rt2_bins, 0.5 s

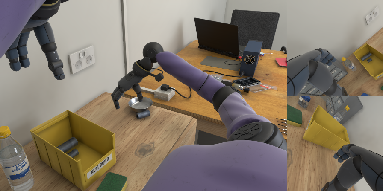R 548 -459 142, 9 -12 -99, 64 76 -3, 75, tips 16 -5 105, 26 86 106, 7 86 106. L 470 -79 433, 0 0 -100, -100 0 0, 83, tips 17 11 104, 26 -92 107, 7 -92 107. Camera 115 160 591, 45 -75 -49, -86 -50 -1

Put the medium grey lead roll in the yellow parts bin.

0 126 58 90 126 116 146 24 128 128 128 128 128 128 128 128 128 128 128 128 128 128 128 0 128 128 128 128 128 128 128 128 128
